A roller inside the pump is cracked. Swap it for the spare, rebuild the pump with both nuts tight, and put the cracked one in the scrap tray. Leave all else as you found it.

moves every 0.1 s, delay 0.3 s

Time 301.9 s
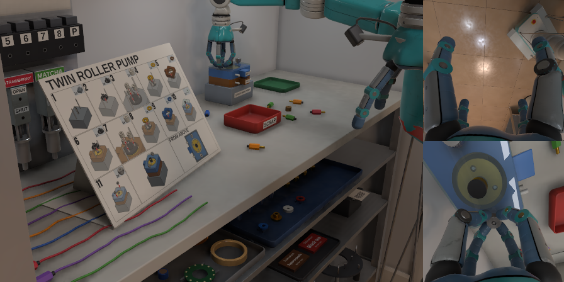C522 R507586638500600500460501408014t500487622i514500622m500514622r487500622e577533618 L567555409501600500482500598126t500573623i573500623m500427623r427500623e615529363

R500498500500553501500m500478486
R500498500500554500500
R500498500500554500500
R500498500500553501500
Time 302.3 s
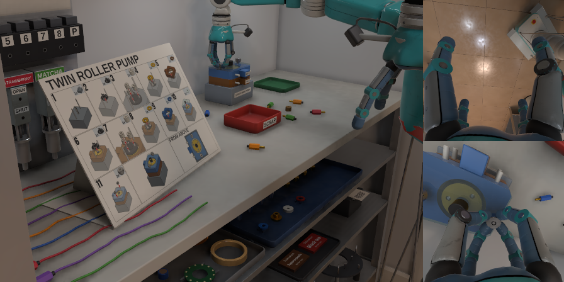C522 R508586638500600500406500465013t500487622i514500622m500514622r487500621e577532617 L567555409501600500482500598126t500573623i573500623m500427623r427500623e615529363

R500498500500553501500e500496499
R500498500500554501500
R500498500501554501500
R500498500500554501500
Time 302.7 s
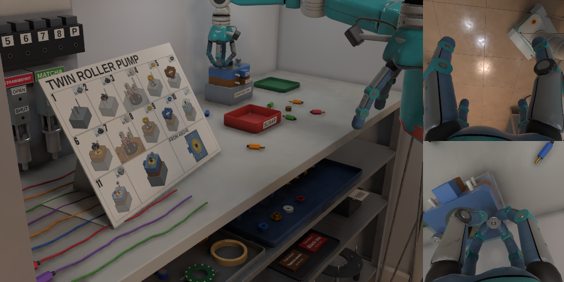C522 R508586638500600500410500543013t500487622i514500622m500514622r487500622e577531617 L567555409501600500482500598126t500573623i573500623m500427623r427500623e615529363

R500498500500554501500
R500498500500553500500e499498497
R500497501500553500500
R500497501500553501500
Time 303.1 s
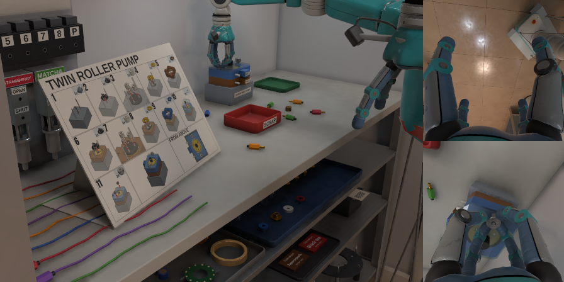C522 R508587638500600500469500595013t500487622i514500622m500514622r487500622e577531617 L567555409501600500482500598126t500573623i573500623m500427623r427500623e615529363

R500498501501554501500
R500498501501554501500e499496498
R500497501500554501500t500512493i483500490m500483490r517500490
R500497501500553501500t500504498i494500497m500494497r506500497
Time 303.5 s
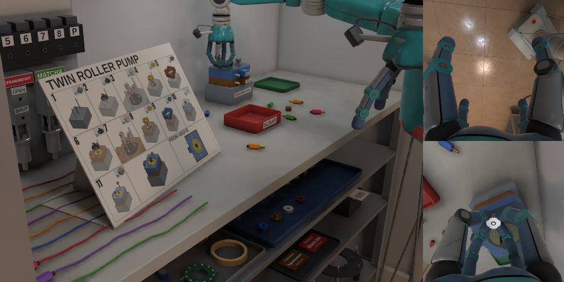C522 R508587638500600500546500589013t500487622i513500622m500514622r486500622e577530617 L567555409501600500482500598126t500573623i573500623m500427623r427500623e615529363

R500498501500549500500t500499500i501500500m500501500r499500500
R500498500500531500500t500498500i502500500m500501500r498500500
Rt500497500i503500500m500502500r497500500
R501498500501502500500t500496500i504500500m500503500r497500500
